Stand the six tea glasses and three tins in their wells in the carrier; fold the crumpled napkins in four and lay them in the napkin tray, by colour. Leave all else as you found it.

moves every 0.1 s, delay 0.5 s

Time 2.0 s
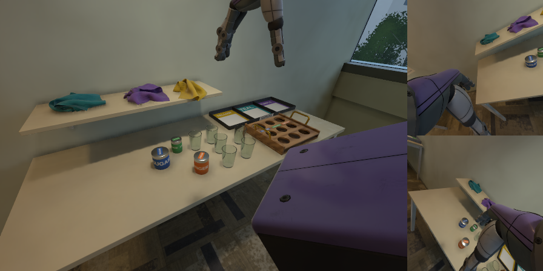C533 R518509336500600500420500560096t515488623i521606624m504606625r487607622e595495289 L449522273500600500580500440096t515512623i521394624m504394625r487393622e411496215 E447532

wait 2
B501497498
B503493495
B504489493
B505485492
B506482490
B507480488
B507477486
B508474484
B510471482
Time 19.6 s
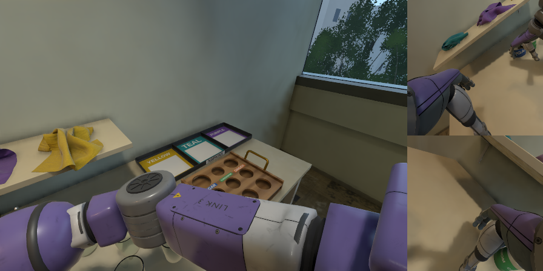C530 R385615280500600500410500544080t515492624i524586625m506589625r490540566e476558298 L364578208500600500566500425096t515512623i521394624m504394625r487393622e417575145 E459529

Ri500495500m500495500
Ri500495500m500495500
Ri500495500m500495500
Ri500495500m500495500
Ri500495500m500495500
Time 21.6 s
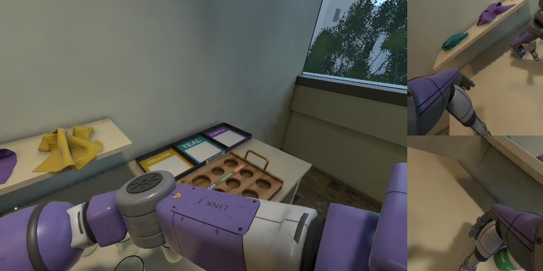C530 R385615279500600500410500544050t515492624i524556626m507557625r490540566e476558298 L364578208500600500566500425096t515512623i521394624m504394625r487393622e417575145 E459529

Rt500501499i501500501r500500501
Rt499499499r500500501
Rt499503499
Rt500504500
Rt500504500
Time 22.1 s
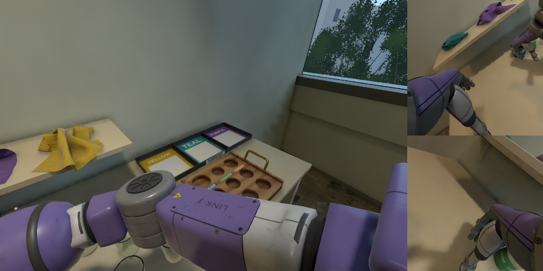C530 R385615279500600500410500544037t515498626i523549624m506552624r490540565e476558298 L364578208500600500566500425096t515512623i521394624m504394625r487393622e417575145 E459529

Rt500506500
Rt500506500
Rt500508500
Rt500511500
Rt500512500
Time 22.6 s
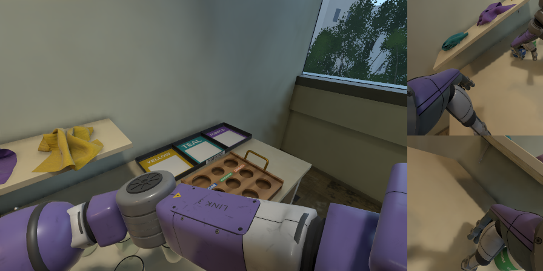C530 R385615279500600500410500544034t515501624i524550626m507550625r490540566e476558298 L364578208500600500566500425096t515512623i521394624m504394625r487393622e417575145 E459529

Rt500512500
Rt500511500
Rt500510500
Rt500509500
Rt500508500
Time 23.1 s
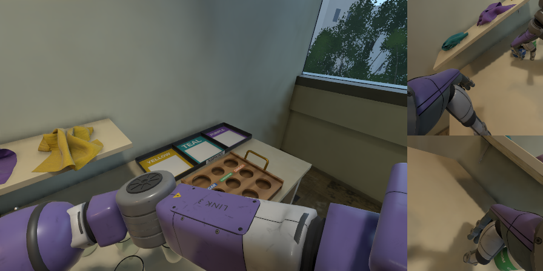C530 R385615279500600500410500544022t515513625i524550626m507550625r490540566e476558298 L364578208500600500566500425096t515512623i521394624m504394625r487393622e417575145 E459529

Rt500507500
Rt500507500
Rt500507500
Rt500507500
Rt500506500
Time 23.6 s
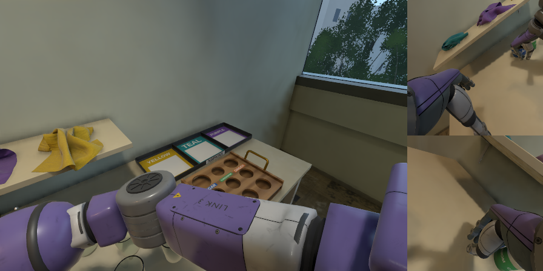C530 R385615279500600500410500544005t515530625i524550626m507550625r490540566e476558298 L364578208500600500566500425096t515512623i521394624m504394625r487393622e417575145 E459529

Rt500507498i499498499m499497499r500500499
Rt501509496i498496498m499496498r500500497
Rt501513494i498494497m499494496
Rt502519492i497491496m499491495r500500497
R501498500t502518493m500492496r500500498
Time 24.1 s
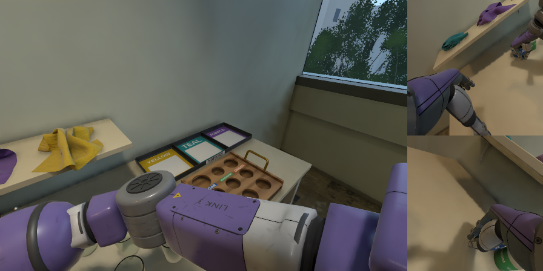C530 R385615279500600500410500544000t515539625i524550626m507550625r490540566e476558298 L364578208500600500566500425096t515512623i521394624m504394625r487393622e417575145 E459529

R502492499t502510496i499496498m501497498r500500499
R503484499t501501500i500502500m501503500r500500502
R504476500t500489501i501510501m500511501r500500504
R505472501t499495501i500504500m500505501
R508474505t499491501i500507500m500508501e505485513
